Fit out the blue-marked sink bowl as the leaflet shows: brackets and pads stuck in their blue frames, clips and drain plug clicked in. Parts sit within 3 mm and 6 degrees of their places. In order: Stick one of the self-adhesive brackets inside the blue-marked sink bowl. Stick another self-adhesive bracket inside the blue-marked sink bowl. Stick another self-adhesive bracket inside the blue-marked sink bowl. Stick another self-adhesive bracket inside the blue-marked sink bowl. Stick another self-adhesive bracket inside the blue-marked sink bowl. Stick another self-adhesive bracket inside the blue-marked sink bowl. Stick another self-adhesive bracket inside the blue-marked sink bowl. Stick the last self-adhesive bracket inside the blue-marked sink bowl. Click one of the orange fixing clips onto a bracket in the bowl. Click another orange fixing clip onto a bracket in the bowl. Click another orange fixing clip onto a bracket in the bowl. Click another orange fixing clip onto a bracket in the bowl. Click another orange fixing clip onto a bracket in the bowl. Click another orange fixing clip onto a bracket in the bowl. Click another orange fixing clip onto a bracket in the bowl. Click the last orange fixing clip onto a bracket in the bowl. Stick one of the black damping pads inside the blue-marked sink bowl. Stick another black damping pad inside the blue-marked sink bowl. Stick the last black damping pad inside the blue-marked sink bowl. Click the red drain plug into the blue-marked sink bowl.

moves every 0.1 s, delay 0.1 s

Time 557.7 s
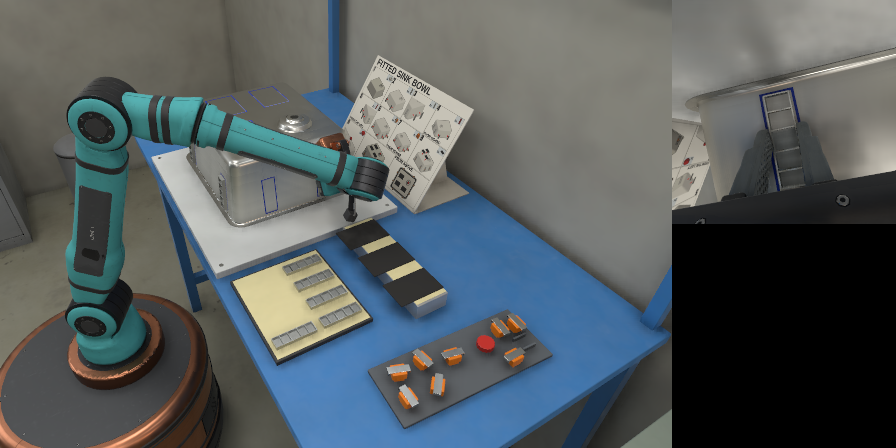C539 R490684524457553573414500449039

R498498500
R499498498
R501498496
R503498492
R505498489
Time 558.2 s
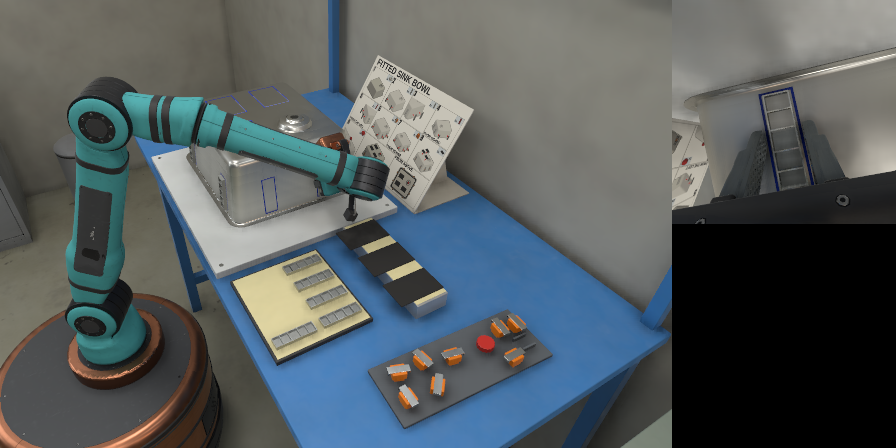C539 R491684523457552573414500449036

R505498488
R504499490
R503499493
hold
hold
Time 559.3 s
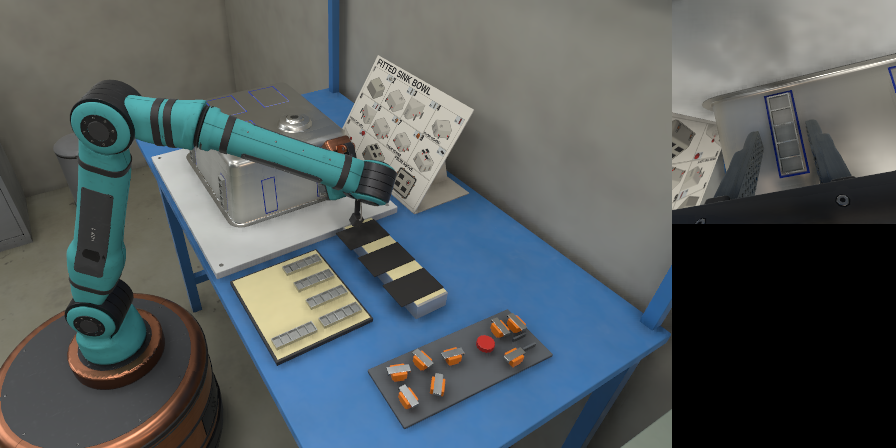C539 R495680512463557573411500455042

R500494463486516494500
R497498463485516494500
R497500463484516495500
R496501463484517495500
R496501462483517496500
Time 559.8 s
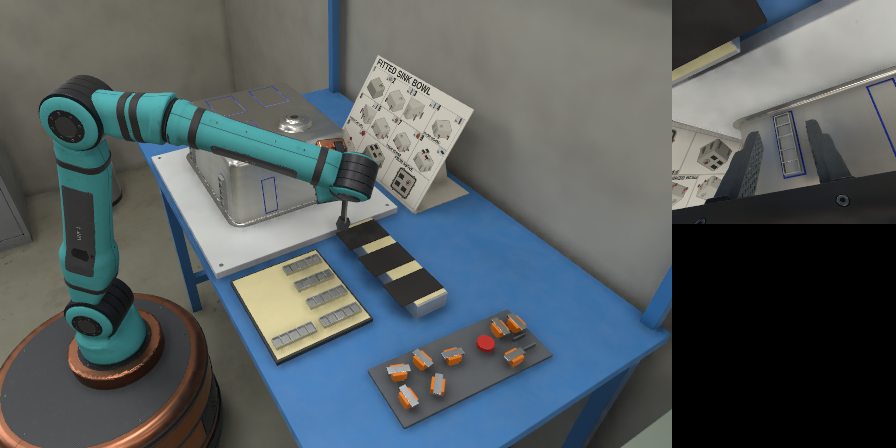C539 R495679496485575565402500478042

R495502461483517497500
R495502460483517498500
R494502459484517499500
R493501459484517500500
R494501459483517501500
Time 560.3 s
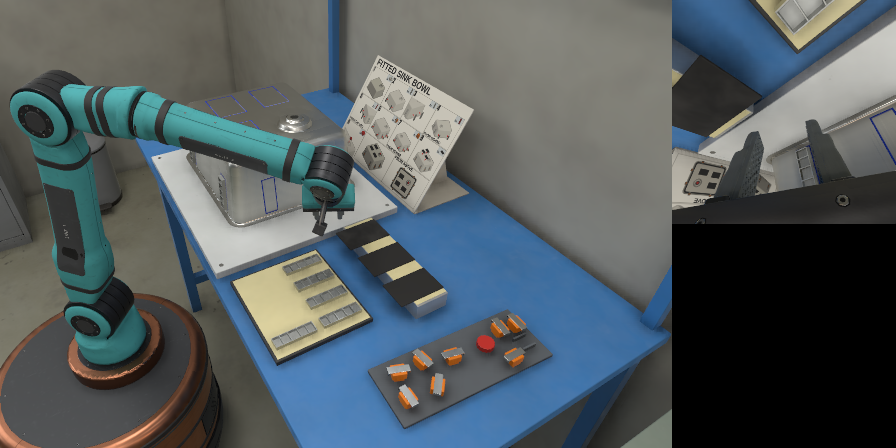C539 R493681480501588548400500502042

R494501458483517502500
R494501458483517503500
R493501457484516503500
R492501456484516504500
R490500456484517505500
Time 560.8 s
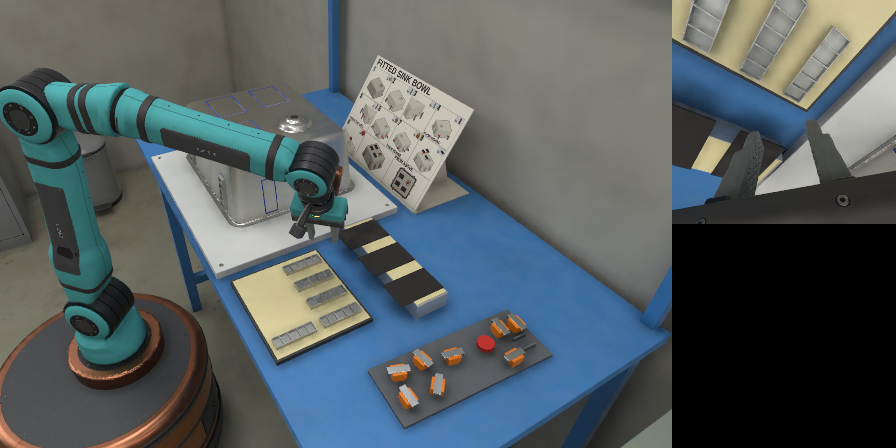C539 R491682461507597524404500528042

R490500456484517506500
R490499458484517507500
R490500458485517508500
R490500459485517509500
R490500460486517509500
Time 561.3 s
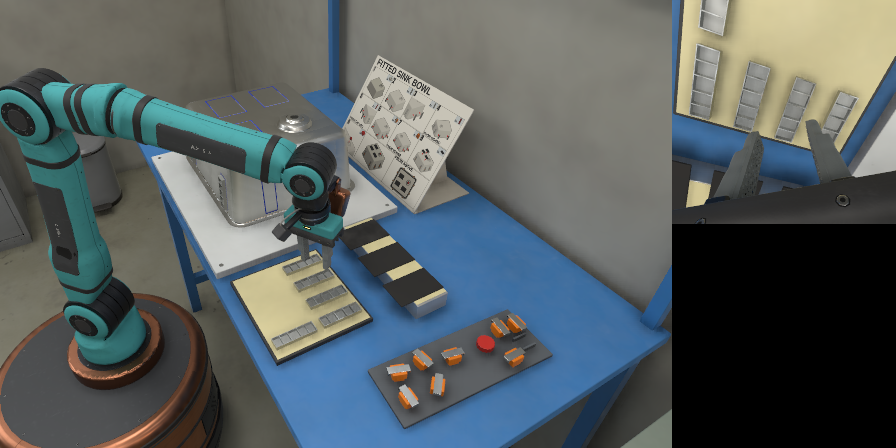C539 R487682439499600498416500554042

R489499462486516510500
R489498463487517511500
R488498463488517512500
R488499463488517512500
R489501464489516513500
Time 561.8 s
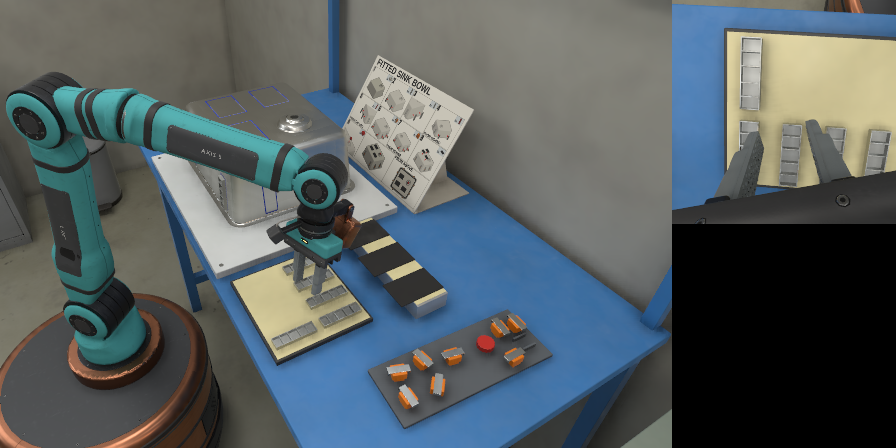C539 R482682422480596482433500574042

R488507467490515513500
R487515470492514512500
R488522477494511509500
R490525484496507506500
R494522492497504503500
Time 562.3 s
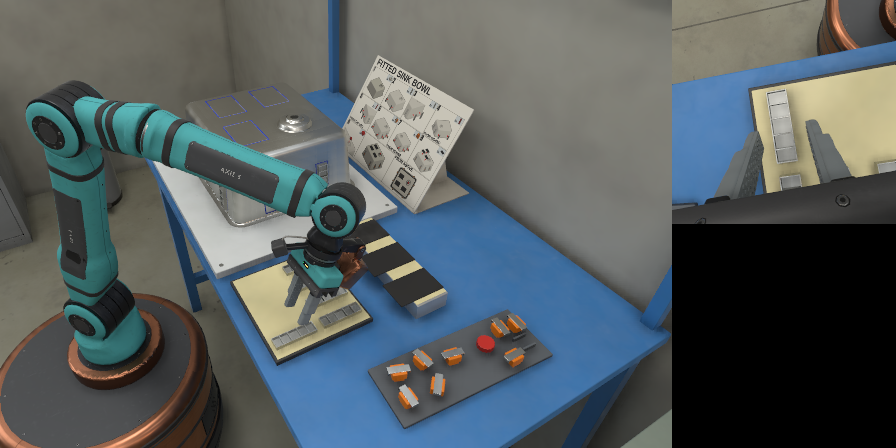C539 R478688411462590477448500585042

R495516497
hold
hold
R499499500
hold
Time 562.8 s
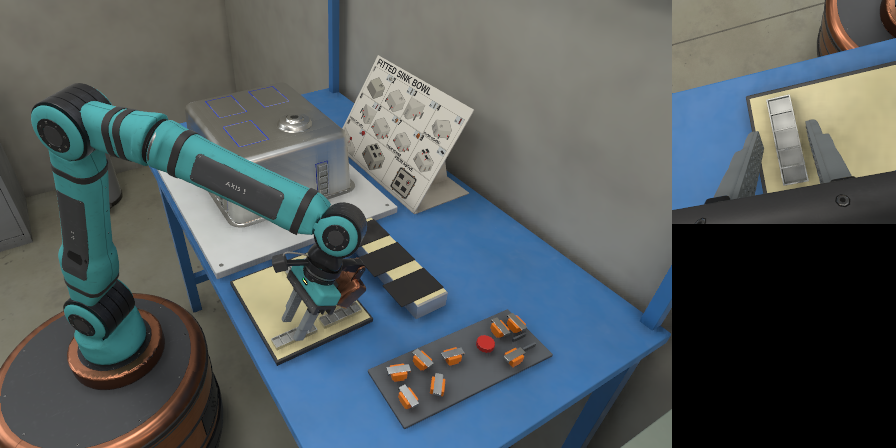C539 R477694409460588476450500587042

hold
R499502500
R499506500
R499509500
R499508500500499500500
R498506500
R499503500
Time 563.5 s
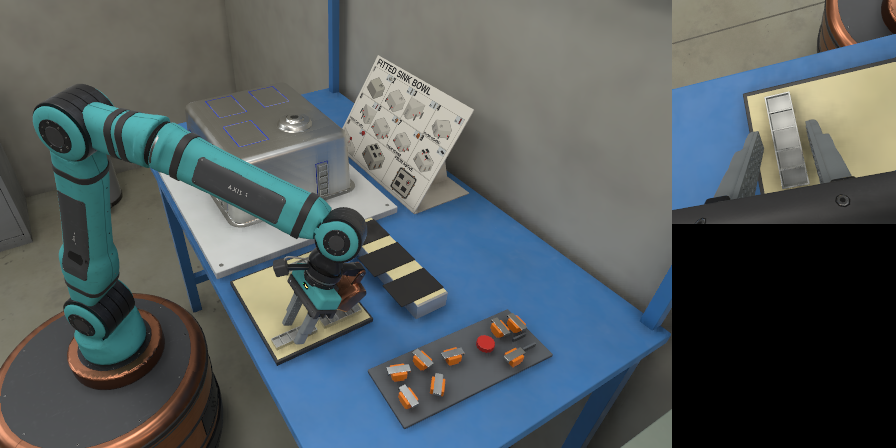C539 R477697409460588476450500586042

R499501500
hold
R498499500500500500460
R498499500500500500460
R498499500500500500460
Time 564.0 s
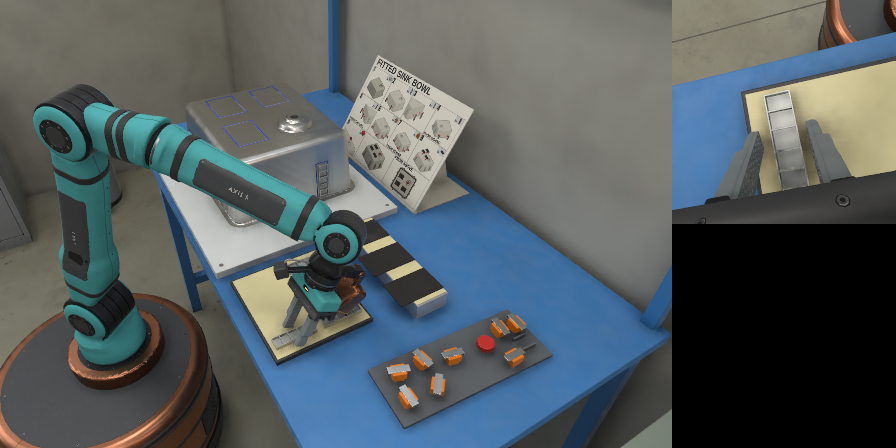C539 R477698409460588476449500586030

R499498499
hold
hold
R499497500
R499494500
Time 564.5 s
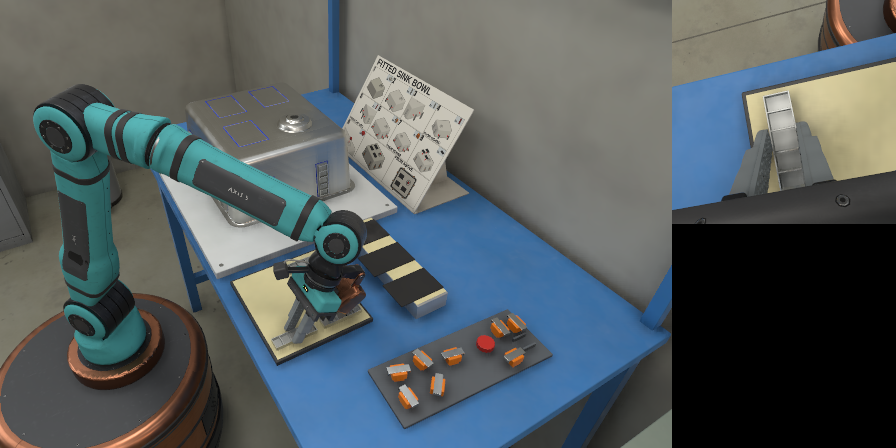C539 R477698409459588476449500586025

R499490500
R498486500
R498485500
R499485500
R499489500
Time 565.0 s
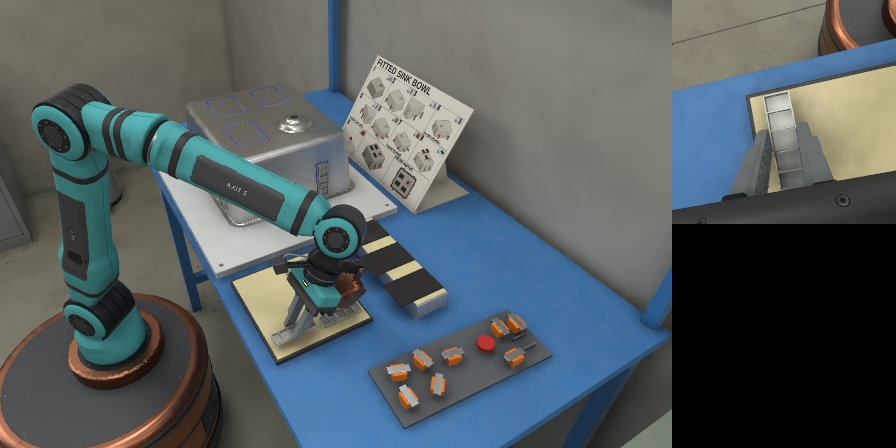C539 R477693409460588476449500586025

hold
hold
hold
R499491501501500499500
R499483503501498498500
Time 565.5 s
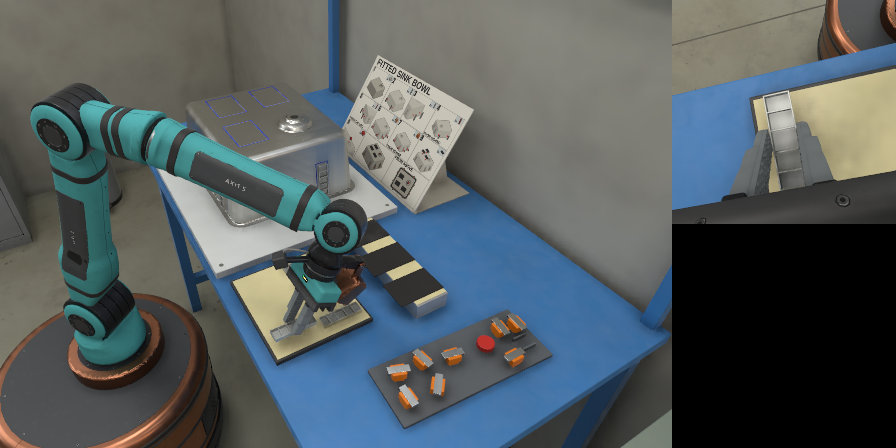C539 R477690409460589477449500586025

R499476509503494495500
R499476517505490492500
R499480524508486490500
R499486528509484488500
R500492530510483488500
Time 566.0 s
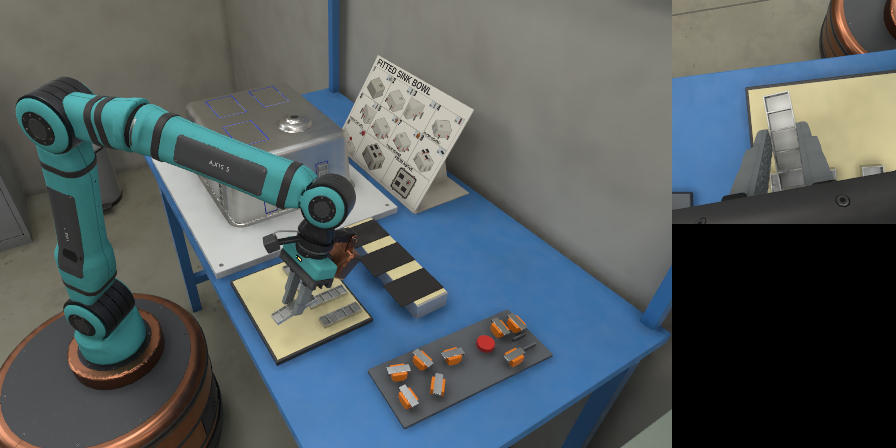C539 R477682417474594479436500577025

R500494531511484488500
R500496532512484489500
R499496532513484489500
R498497533513483490500
R497497534514483490500
